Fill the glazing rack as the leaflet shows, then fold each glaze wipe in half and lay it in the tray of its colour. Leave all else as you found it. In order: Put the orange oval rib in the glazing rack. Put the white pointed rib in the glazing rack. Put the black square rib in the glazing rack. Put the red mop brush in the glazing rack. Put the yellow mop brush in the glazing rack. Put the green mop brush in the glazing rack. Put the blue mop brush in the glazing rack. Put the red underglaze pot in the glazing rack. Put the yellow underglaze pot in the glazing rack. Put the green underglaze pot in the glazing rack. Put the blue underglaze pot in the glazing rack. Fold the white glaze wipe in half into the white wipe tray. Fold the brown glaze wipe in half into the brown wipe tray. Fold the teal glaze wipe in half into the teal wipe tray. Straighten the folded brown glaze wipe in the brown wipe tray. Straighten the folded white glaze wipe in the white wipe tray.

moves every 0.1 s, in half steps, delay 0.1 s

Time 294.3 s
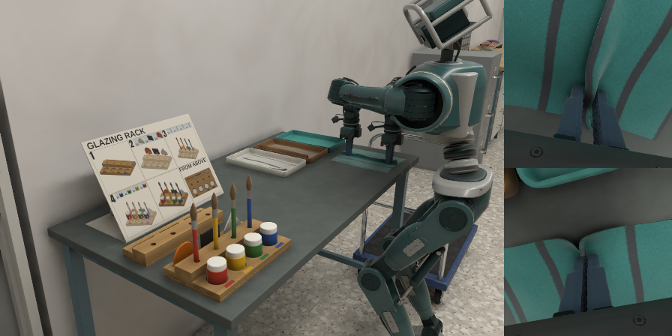C521 R605655700499600500560500580002e668590740 L640654672500600500559500580012e579574636

hold
L500506500
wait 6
L500502500
L498504500
hold
hold
hold
hold
hold
L500502500
L500500500
hold
hold
hold
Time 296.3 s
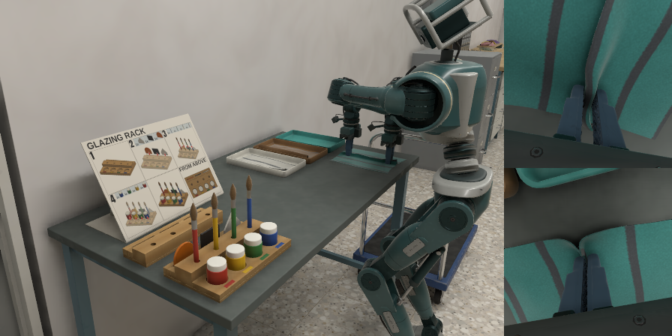C521 R605655700499600500560500580002e668590740 L640654672500600500559500580012e579574636

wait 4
R500500502 L500496500
R500494502 L500488500
R500480502 L500476502
R500466500 L500468502
R498458500 L500460502500500500495
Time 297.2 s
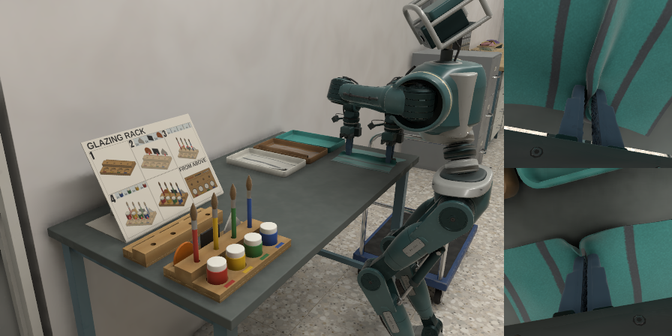C521 R605652700500600500560500580002e668589741 L640650673500600500559500580009e579572636

R498456500 L500456502500500500495
R498452500 L498452502
R498452502 L498452502
R498454502 L496454503
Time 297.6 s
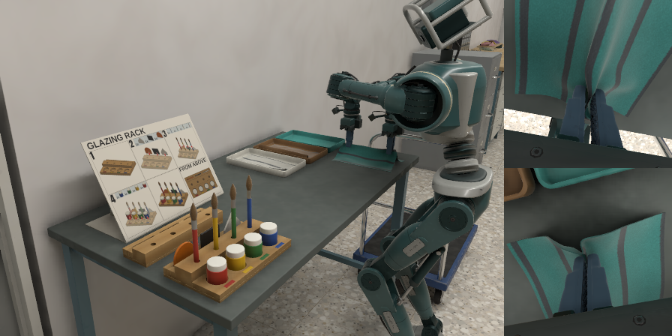C521 R605642700500600500560500580002e667585741 L640641673500600500559500580008e577567635

R497456505 L495454505
R493454507 L493454507
R491452508 L491454508
R491454508 L491456510e497474494
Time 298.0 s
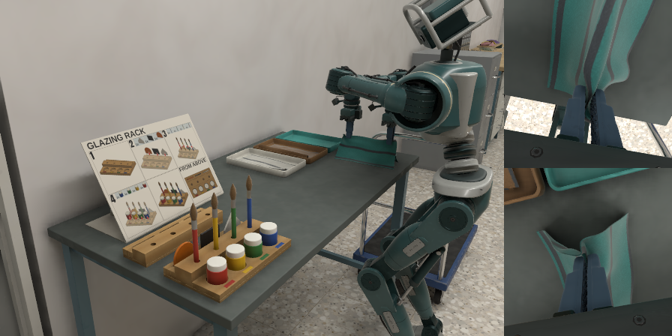C521 R603632701499600500560500580002e667580742 L639631674500600500559500580008e576563634

R491456510 L494456511e501472496
R492456512 L494456511
R490458514 L492458514
R485462519e496476501 L487462518502500498500
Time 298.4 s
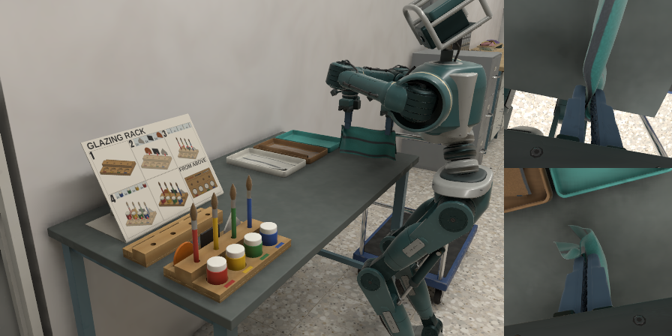C521 R602624703500600500560500580002e666578742 L638623676500600500559500580008e576559633

R480472526502500502500 L482472525506500497500
R475484533503500504500 L475484533510500496500
R472492535503500506500 L474492539511500494500
R470498538501500506500 L472498539511500492500
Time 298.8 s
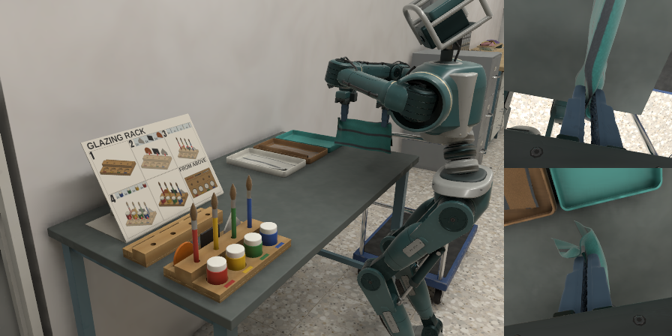C521 R598618708499600501560500580002e665574742 L634616681502600503559496580008e575557631

R470500538501500506500 L472498539511500494500
R470500540501500506500 L472498539511500494500
R472498539503500506500 L474498539511500494500
R475498541503500506500 L472498539511498494500
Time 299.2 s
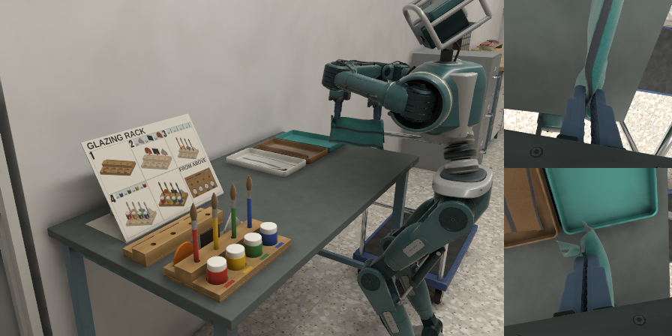C521 R591617717494600502560502580002e664574742 L628616690508599512559486580008e571560629

R474498539503500506500 L472498537511498494500
R474498539503500506500 L472498537511500494500e490506491
R472498539503500506500 L472500537511500494500
R472498539501502506500 L472500537511500494500
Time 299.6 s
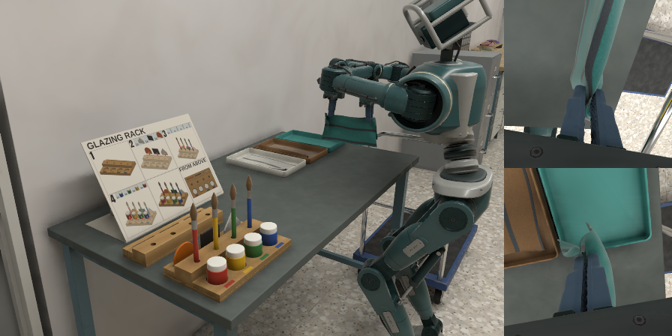C521 R586617725491600504560502580002e663574741 L622615698512597520558477578008e569562627

R472498539501502506500 L474500537511500494500
R474500539503500506500e491492497 L476500537511500494500
R474500539503500506500 L476500539511500494500
R474500539503500506500 L474500539511498494500
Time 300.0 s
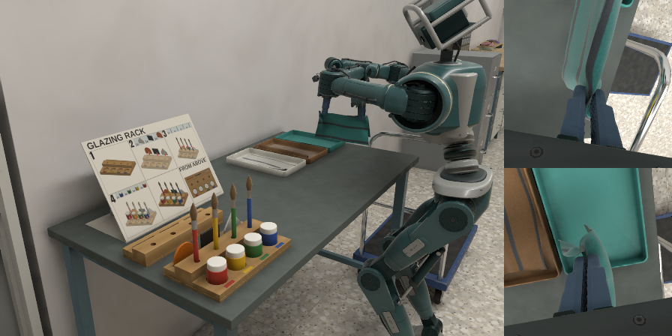C521 R581617732488599504560504580002e661573741 L617615705516595526557470577008e568564627

R472502539503500506500 L474500539509498494500
R472502539503500508500 L474500539509500494500
R472502539503500508500 L475500541511500494500
R474502539503500506500 L476502539509500492500
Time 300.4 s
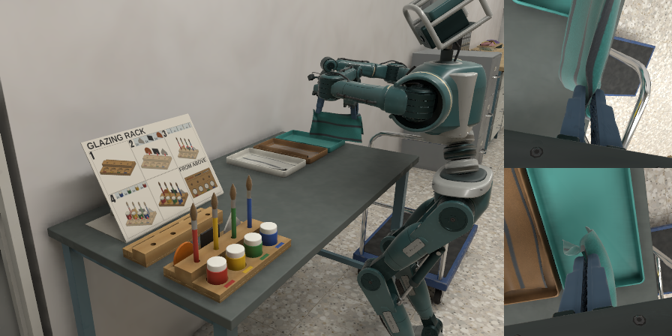C521 R575617740484599506560505580002e659573740 L611615713520592533555462575008e568568627

R476504539503500506500 L476502539509500492500
R476504539503502508500 L478502540509500494500
R474504539505502507500 L478504540509500494500e512510512
R473504541505500507500 L477504541509500494500
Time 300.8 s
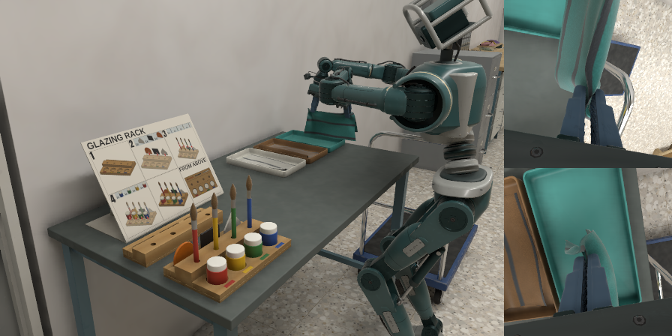C521 R570618749480598508560506580002e656574739 L606616722524589539553454572008e570572629

R475504541503500506500 L477504541509500492500
R477506543503500506500 L477504541509500492500
R475504543505500507500 L478504540509500494500
R475504541505500507500 L478502540509500494500
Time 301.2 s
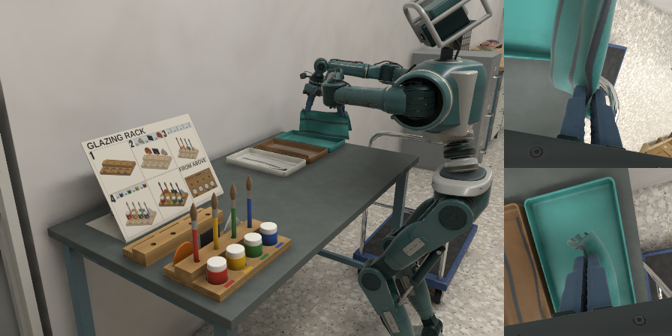C521 R565618757476597510560506580002e651573736 L601617730529585544550447569008e573575632

R476504539505502507500 L478502540507500495500
R478502536503502508500 L478504536507502495500
R481502534503500506500 L481504532507500495500
R486502525503500504500 L488502524505500495500
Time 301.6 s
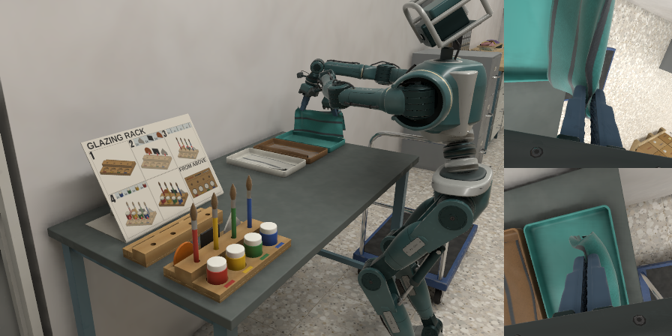C521 R560619765472595513560507580002e647573734 L596617738532581549548442565008e580577636

R489502516503500504500 L493502517504500497500
L498500511
hold
hold
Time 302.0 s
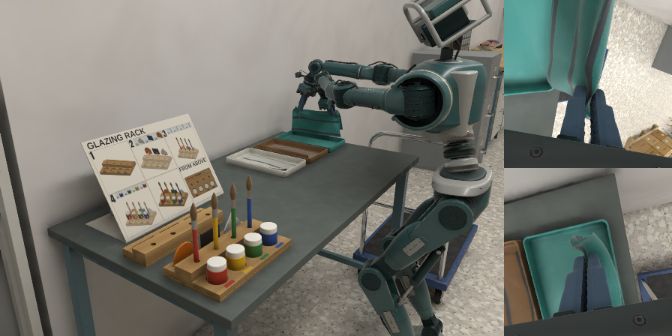C521 R558620769470594514560507580002e643573732 L594618742534579551547439564008e585577639

hold
hold
hold
hold
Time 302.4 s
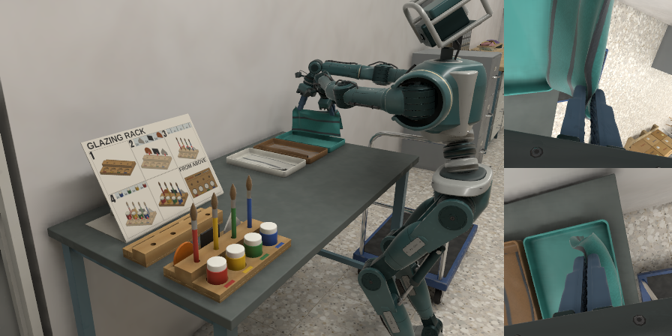C521 R558620769470594514560507580002e644573732 L594618742534579551547439564008e585577639

hold
hold
hold
hold
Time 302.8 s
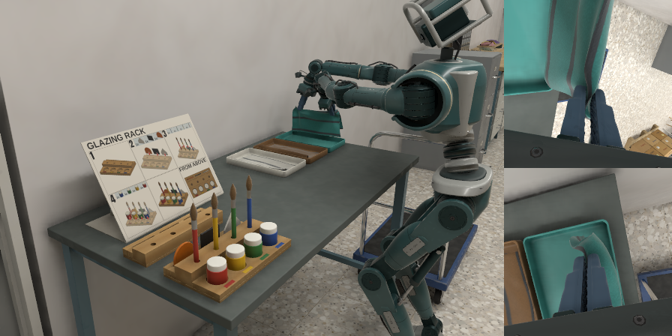C521 R558620769470594514560507580002e644573732 L594618742534579551547439564008e585577639

hold
hold
hold
hold
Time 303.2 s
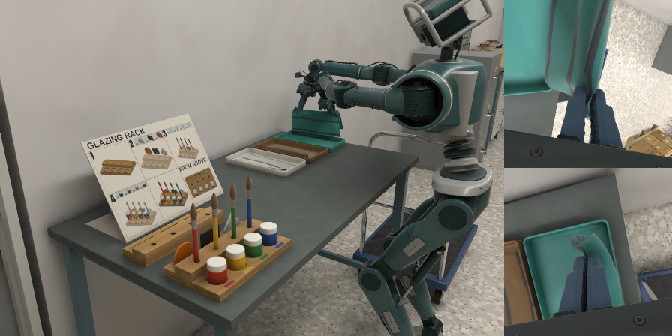C521 R558620769470594514560507580002e644573732 L594618742534579551547439564008e585577639

R498502500 L500504500
R496504503502500502500 L500508498
R496510503505500503500 L498512500
R496516503505500503500 L496516501
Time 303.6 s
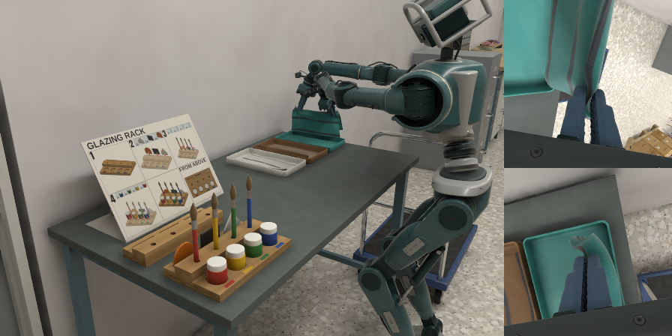C521 R558621769469594516560506580002e644574732 L593619742534579551547439564008e585578639

R496520503507500503500 L496520501
R496522503507502503500 L494524499
R496522501508502501500 L496524499
R496522499508500497500 L498526498
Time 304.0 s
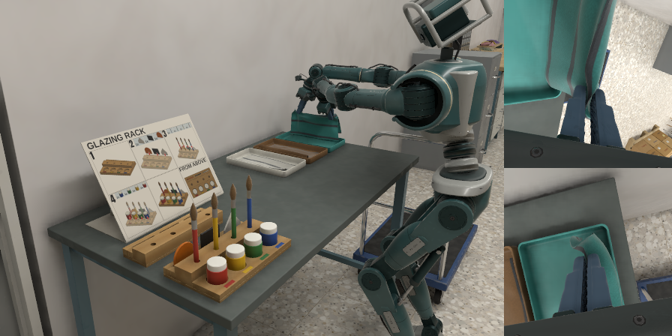C521 R557624770468593520560504580002e645576732 L592623742534579551547439564008e586579640

R495522495 L497524496498500500500
R495522493504500497500 L497524492
R492522491 L494524489496500503500
R490520488 L492522487
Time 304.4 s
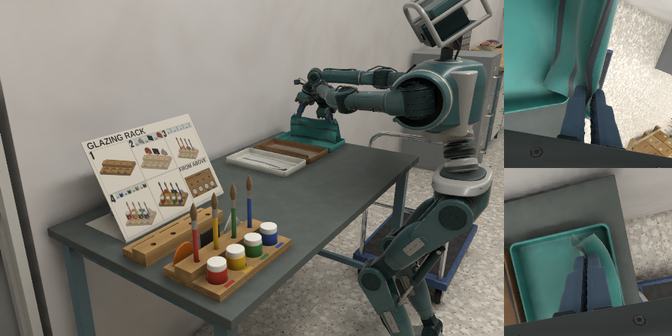C521 R556629768470593523560500580002e644578731 L592629741534580550547439564008e586582640

R490520488502500500500 L490520488496500503500
R492520487504500499500 L492520487496500503500
R492520487504500497500 L492520487496500503500
R490520488506500497500 L489518486496500503500
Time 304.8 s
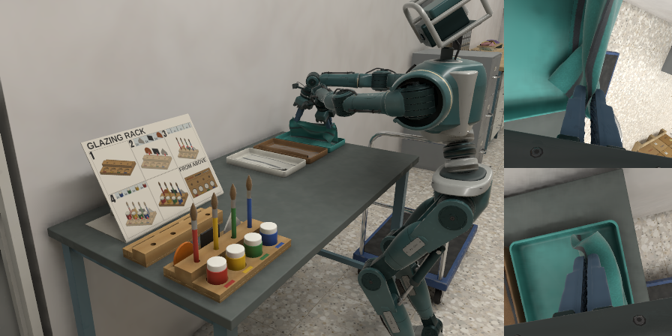C521 R554633766471592524560498580002e642580730 L590633739532581549548442566008e584584638

R490520488505500495500 L487518486494500503500
R490520488507500495500 L489520486494500503500
R490518488506500497500 L491520485496502503500
R489518486508500497500 L489520486496500503500
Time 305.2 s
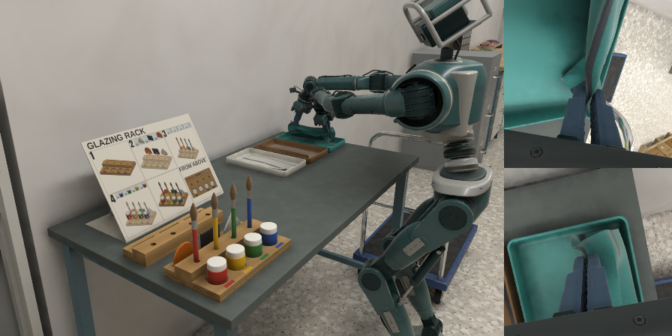C521 R552637763474592528560493580002e639581727 L588637736530584546549445568008e583586637

R490518488508500497500 L490518488496500503500
R489520486505500495500 L492518487496500503500
R492520489505500495500 L489518486
R490520488507500495500 L491520485498500500500
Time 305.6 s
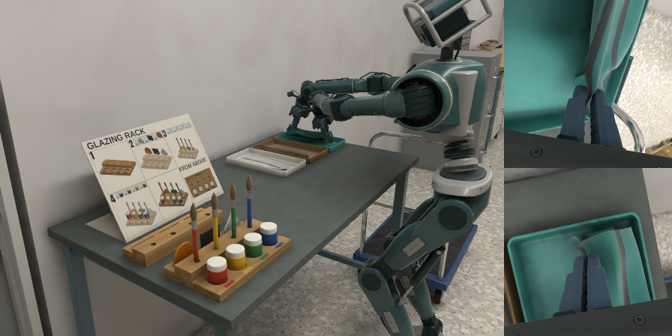C521 R550641760477592532560488579002e636583724 L585641733529585544550448569008e581587635

R490520488508500497500 L491520485496500503500
R489520486506500497500 L492520487
R492520487505500495500 L492518487
R490518488507500495500 L489518486498500500500
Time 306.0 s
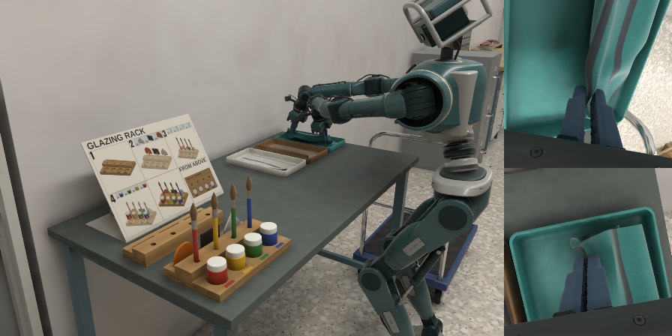C521 R548645757479591536559483579002e632584720 L584645730527586543551449570008e579589633

R487516486507500495500 L487516484e488500490
R487514484507500495500 L489514484496500503500e486498490
R487512482508500497500 L487512482
R487512482506500497500 L487510482496500503500
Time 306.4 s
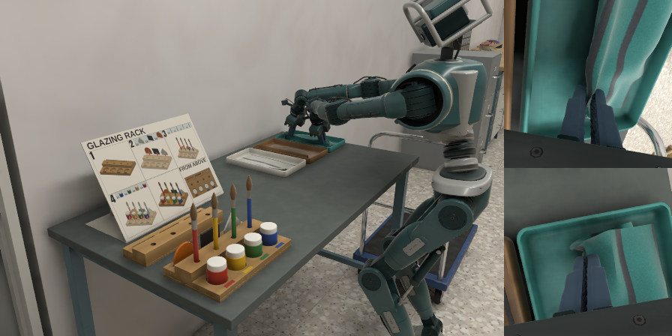C521 R546649754483590540558476578002e627585714 L581648727526587541552451570008e576590631

R487508484504500497500 L489506484
R487506484 L491504483
R490504488 L492504487498500500500
R492502491 L492502491
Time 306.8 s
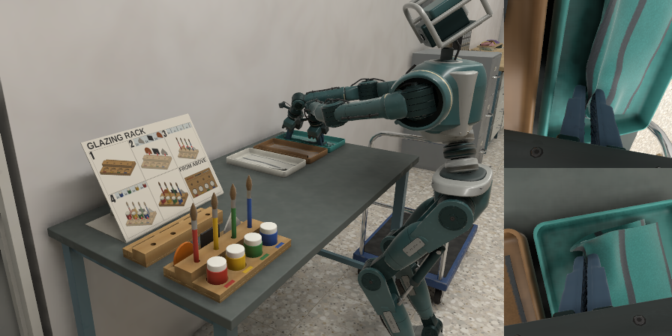C521 R543650751484589542558474577002e623586708 L579650723525588540552453571008e573591628

hold
L500500498
hold
hold
R500500500500500500515 L500500500500500500514
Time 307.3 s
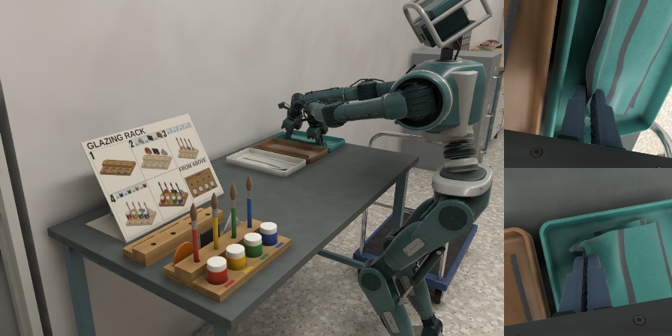C521 R543650750484589542558474577002e622586706 L578650723525588540552453571008e572591627

R500500500500500500511 L500500500500500500509
hold
L500500500
hold
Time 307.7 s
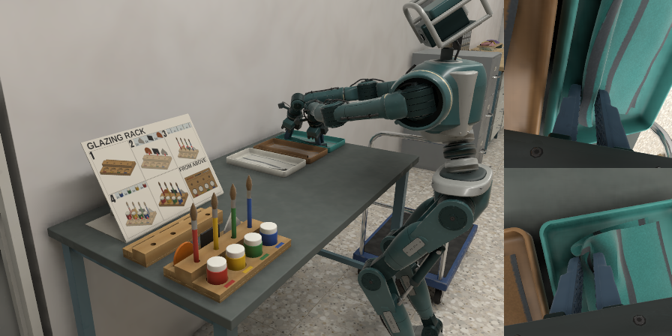C521 R543650750484589542558474577013e622586706 L578650723525588540552453571017e572591627

hold
R497498496 L497498496
R495494493 L495494493
R492486489 L492486489
R492480489500500500505 L492480487
R492472487 L494474487
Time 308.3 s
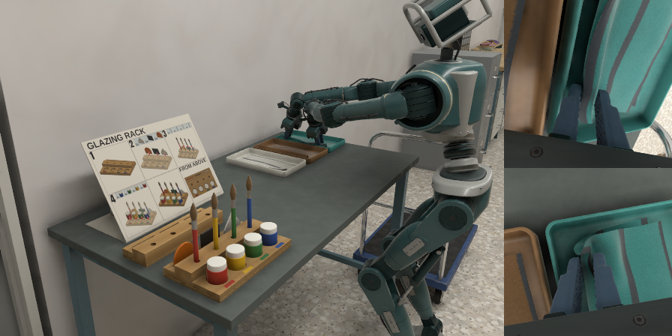C521 R542649749484589542558474577013e621586705 L577649721525588540552453571017e571591625

R493466485498500502500 L496468487500500502505
R498462488493500505500 L502462486499500504500
R504464489489500506504 L504460487497498507506
R506464489485500507500e527478542 L508462488497498509500
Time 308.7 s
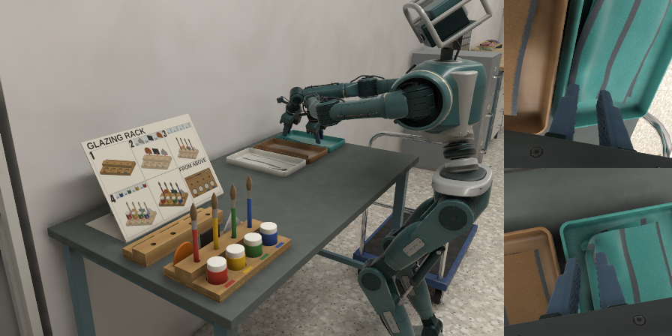C521 R540641746482590539558478578022e624582711 L577641718523589539553455572023e565587621

R508462488483500509504 L506462489497496509504
R510462488483500509500 L508464486497496509500e486466492
R512464488483500509500 L508464488498498511500
R508468488485500507500 L509468490499498508500
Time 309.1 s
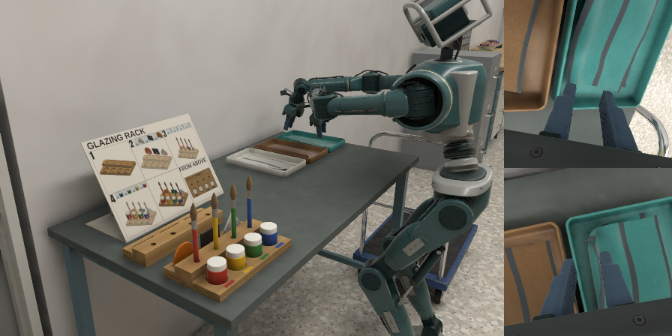C521 R542634743477593529559490580026e631578720 L578633716516591538554459574027e563580619

R507474493489500506504 L509474492499498506503
R503480493491500506500 L505482493499498504500
R503486495 L503488495
R502494498496500501500 L502494498498500502500
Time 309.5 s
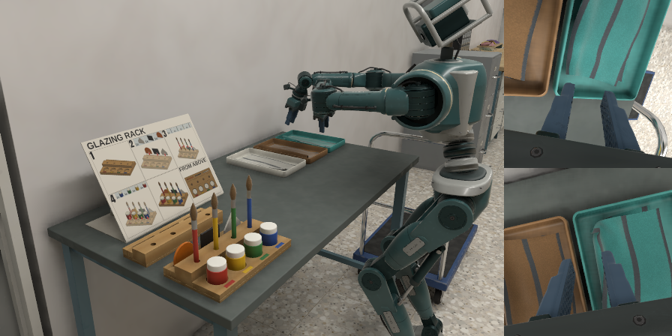C521 R544628741472594522560499580030e634577723 L580628714512592538555462575030e562577619

R500498498
hold
hold
B500500501
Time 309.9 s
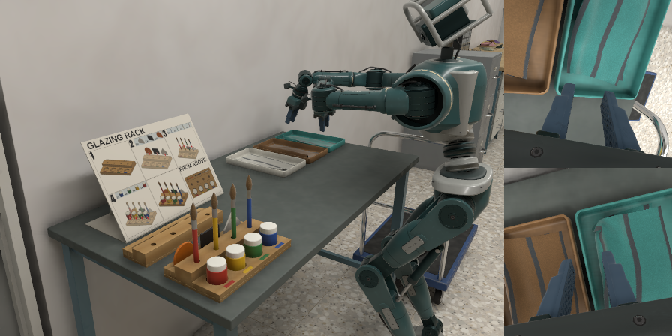C521 R544628741472594521560500580030e634577723 L580628714511592537555463575030e562577619

B501503511
B503509528
B504515545
B505518556
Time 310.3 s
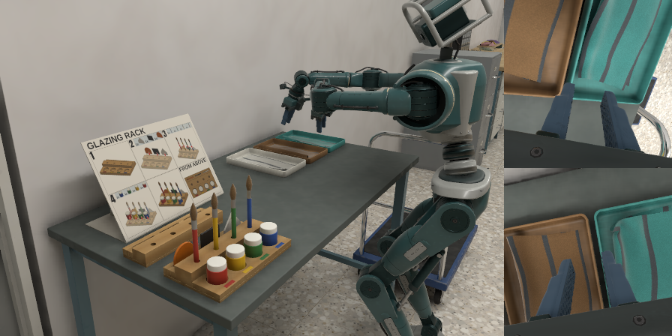C521 R536628734471594519556500583030e629577721 L573628708509592538551463578030e560577615

B505518558
B504515550
B502510533
hold
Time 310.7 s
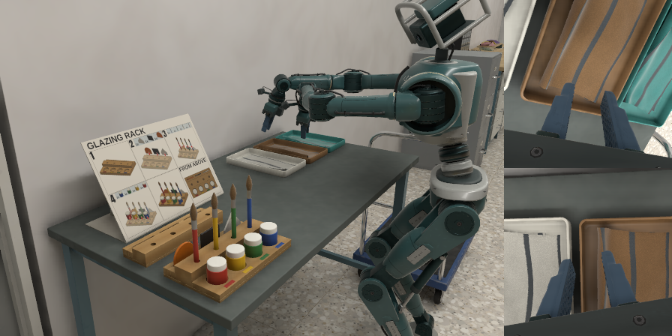C521 R513628707469594515542500591030e607577709 L554628687503592539538463584030e556577593

hold
hold
hold
hold
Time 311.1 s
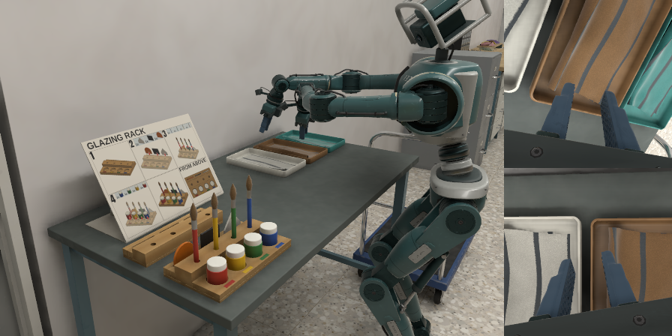C521 R512628705469594514541500591030e604577707 L553628686503592539538463585030e556577590

hold
hold
R503506506500502498497 L500506502498504500497
R506514513500506498490 L503514504494508499489
R512524520497510496500 L505526507490512500500
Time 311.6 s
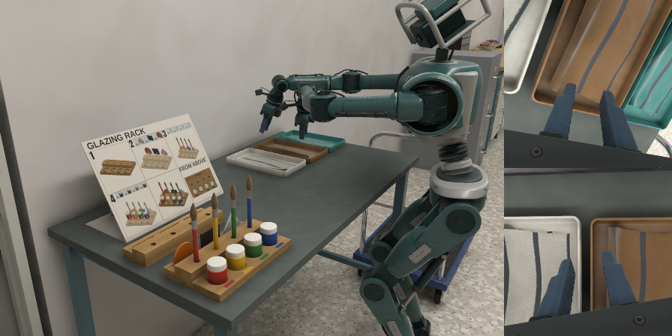C521 R513629706470594515543500590022e604578707 L553629686504593537540465585019e557577591

R515532528497514494491 L504532510488516500492
R516536532497516494500 L504536510486518500500
R516538532497516494495 L502540510484520501496
R516538534495516493500 L504542510484518501500
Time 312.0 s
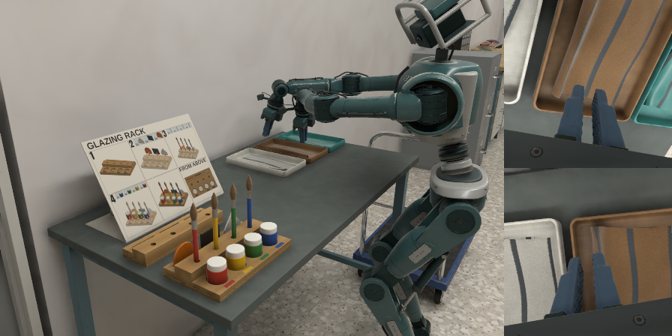C521 R516636712475596516552500585005e605581707 L554636689508596527551473582004e562580600

R515538530495514493495 L503542508486516500495
R512538520497512494500 L501540504490512500500
R508540513 L500536500
R503536506500504500500 L500528498498502500500
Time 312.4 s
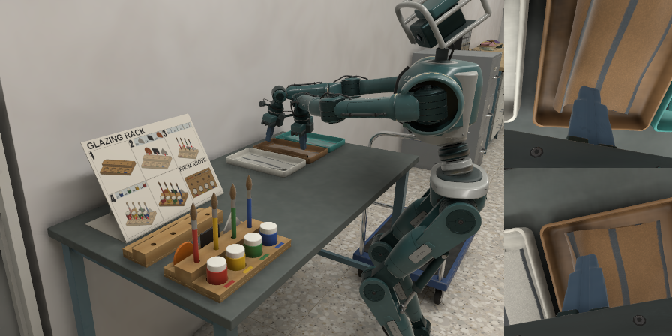C521 R518643717480597515559500581000e604583706 L554644690510598519557479579000e567582606

R498526500 L499522496
R497516494 L498512498
R495510493 L497508494
R493508493 L495508493
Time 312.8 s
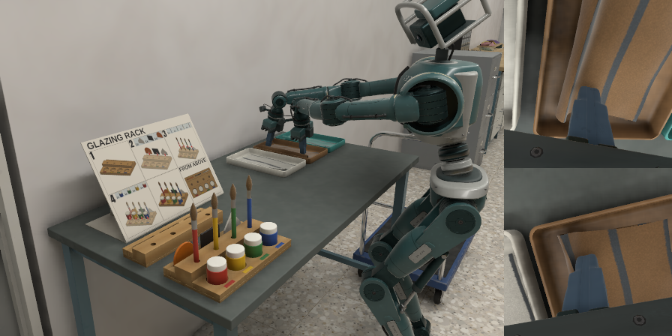C521 R518649717480597515560500580000e604586704 L554648689510598518558479579000e568585607

R493510493 L492512491
R492512489 L492512489
R492512489 L494512487
R492510487 L492510487
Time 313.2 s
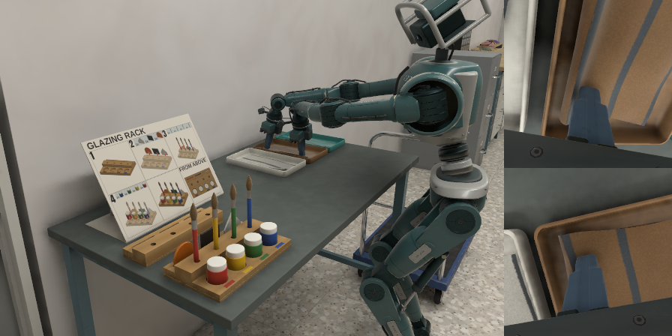C521 R517651715480597515560500580000e602586701 L553650687510598518558479579000e567586605

R492508487 L490508490
R492508489 L492506491
R493506493 L495504493
hold
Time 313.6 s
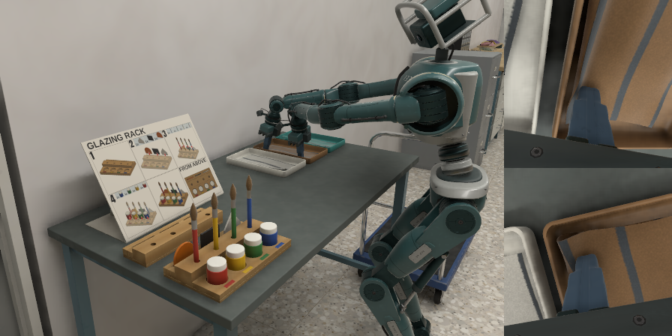C521 R515652713480597515560500580000e600587696 L551652685510598518558479579000e566587603

L498502498
R500500500
hold
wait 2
R500494500500500500514 L500494500500500500514
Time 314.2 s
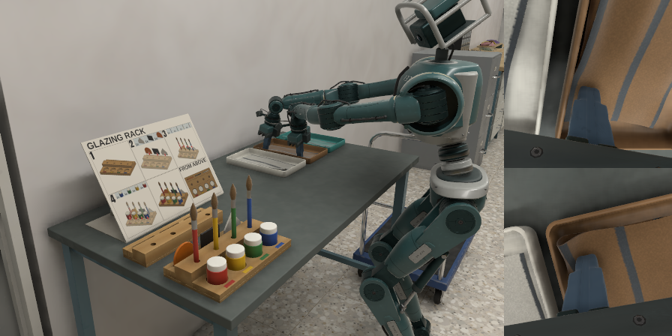C521 R514653712480597515560500580000e599587695 L551652684510598518558479579000e566587603

R500484502500500500508 L500486500500500500508
R500472502 L500476500e491480495
R500464498500500500504 L500468498e491476493
R496460490 L499462494498500502504
